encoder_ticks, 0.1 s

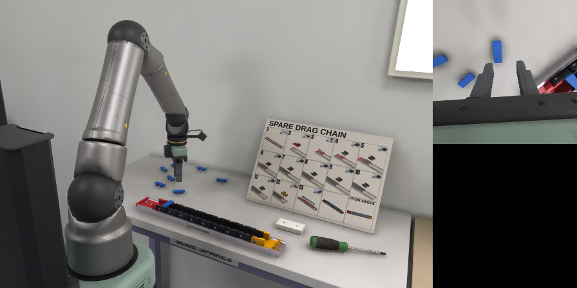R joints -19 29 -8 110 6 41 53, 508 105 75, 0 0 -100, -71 -70 0, 33. Torso joints 531. Base. Camera -469 -567 603, 83 45 -32, 48 -88 2
1828,2377,1955,3304,2114,2515,2653,33,531,0,0,2048

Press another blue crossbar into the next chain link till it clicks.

1821,2403,1950,3280,2124,2515,2681,33,531,0,0,2048
